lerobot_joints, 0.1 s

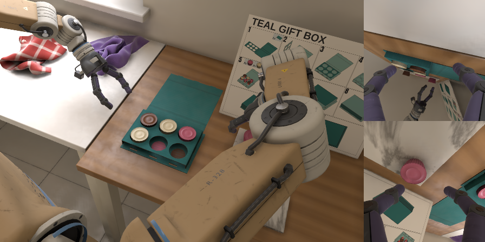R joints 104 21 -122 53 -54 28 -4, 584 -265 73, 21 22 -95, -71 70 1, 64, tips 0 -41 146, 0 40 146. L joints 92 26 -128 63 -8 51 -3, 495 117 43, -7 -78 -63, 94 15 -29, 93, tips 0 55 146, 0 -55 147. Torso joints 443. Base. Camera 17 -355 710, 58 30 -76, 53 -85 6
{"right_j1.pos": 103.8, "right_j2.pos": 21.4, "right_j3.pos": -122.3, "right_j4.pos": 52.8, "right_j5.pos": -53.5, "right_j6.pos": 28.3, "right_j7.pos": -4.1, "right_grip.pos": 51, "right_thumb_x.pos": 0.0, "right_thumb_y.pos": -40.6, "right_thumb_z.pos": 146.1, "right_index_x.pos": 0.0, "right_index_y.pos": 40.1, "right_index_z.pos": 146.3, "left_j1.pos": 92.3, "left_j2.pos": 26.5, "left_j3.pos": -128.0, "left_j4.pos": 63.3, "left_j5.pos": -7.6, "left_j6.pos": 50.6, "left_j7.pos": -2.7, "left_grip.pos": 74, "left_thumb_x.pos": 0.0, "left_thumb_y.pos": 55.2, "left_thumb_z.pos": 146.3, "left_index_x.pos": 0.0, "left_index_y.pos": -54.6, "left_index_z.pos": 146.8, "t1.pos": 443.0, "forward.pos": 0.0, "left.pos": 0.0, "turn_left.pos": 0.0}

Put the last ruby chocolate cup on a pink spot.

{"right_j1.pos": 102.4, "right_j2.pos": 18.6, "right_j3.pos": -126.2, "right_j4.pos": 42.8, "right_j5.pos": -52.8, "right_j6.pos": 34.7, "right_j7.pos": -7.6, "right_grip.pos": 51, "right_thumb_x.pos": 0.0, "right_thumb_y.pos": -41.1, "right_thumb_z.pos": 146.2, "right_index_x.pos": 0.0, "right_index_y.pos": 40.9, "right_index_z.pos": 146.6, "left_j1.pos": 92.3, "left_j2.pos": 26.5, "left_j3.pos": -128.0, "left_j4.pos": 63.4, "left_j5.pos": -7.6, "left_j6.pos": 50.6, "left_j7.pos": -2.7, "left_grip.pos": 74, "left_thumb_x.pos": 0.0, "left_thumb_y.pos": 55.9, "left_thumb_z.pos": 146.5, "left_index_x.pos": 0.0, "left_index_y.pos": -55.0, "left_index_z.pos": 146.8, "t1.pos": 443.0, "forward.pos": 0.0, "left.pos": 0.0, "turn_left.pos": 0.0}
